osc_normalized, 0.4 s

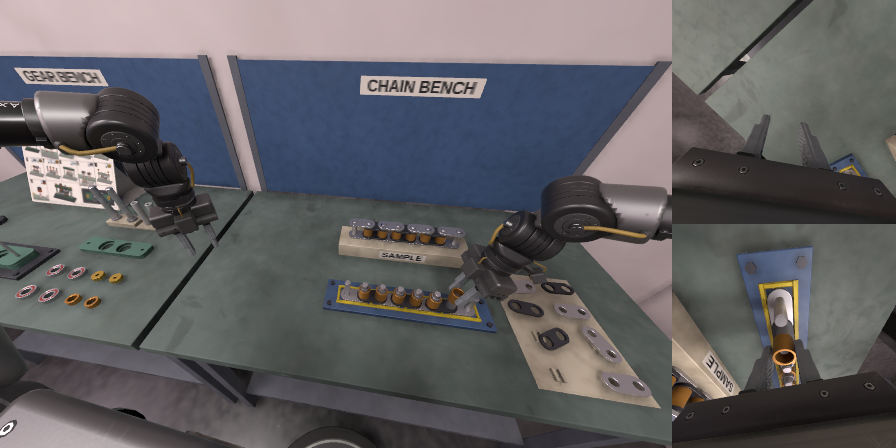R 484 -212 78, -4 28 -96, -98 -19 -1, 29. L 430 404 171, 0 0 -100, 68 -73 0, 39. Base. Camera 133 17 562, 74 15 -66, 20 -98 0

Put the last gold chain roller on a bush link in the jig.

[0.001, 0.000, -0.043, 0.000, 0.000, 0.000, 1.00, 0.000, 0.000, 0.000, 0.000, 0.000, 0.000, 0.29, 0.000, 0.000, 0.000]
